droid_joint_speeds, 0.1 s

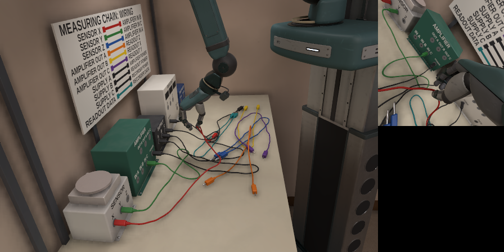R joints 33 59 137 -54 -13, 366 -194 133, -5 -13 -99, 92 -39 0, 10, tips 16 33 124, 24 57 125, 6 59 125. Torso joints 848. Base. Camera 659 647 567, -28 -85 -44, -93 35 -9

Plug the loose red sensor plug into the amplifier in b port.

[0.00, 0.00, 0.00, 0.00, 0.00, 0.98, 0.001, 0.012, 0.000, 0.001, -0.025, 0.001, 0.000, -0.015, 0.000, 0.000, 0.000, 0.000, 0.00]
